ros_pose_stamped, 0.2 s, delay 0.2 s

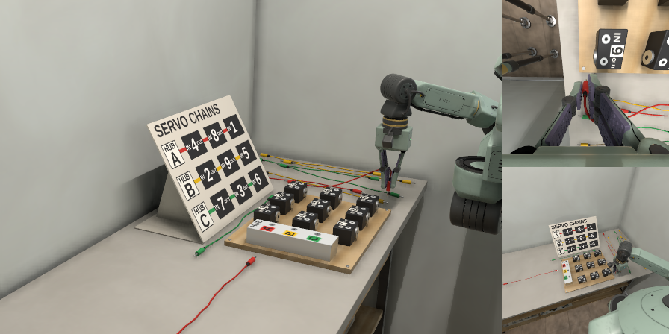R 458 -107 91, -1 -2 -100, 100 0 -1, 9. Base. Camera 175 1448 604, 38 -87 -30, -91 -41 3
pose: {position: {x: 0.4583, y: -0.1070, z: 0.0909}, orientation: {x: 0.707, y: 0.708, z: -0.009, w: 0.004}}
gripper: {position: 0.0089}
base: {forward: 0.0000, left: 0.0000, turn_left: 0.000}

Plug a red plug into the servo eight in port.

pose: {position: {x: 0.4719, y: -0.0656, z: 0.1194}, orientation: {x: 0.705, y: 0.706, z: -0.069, w: 0.031}}
gripper: {position: 0.0045}
base: {forward: -0.0001, left: -0.0001, turn_left: 0.000}
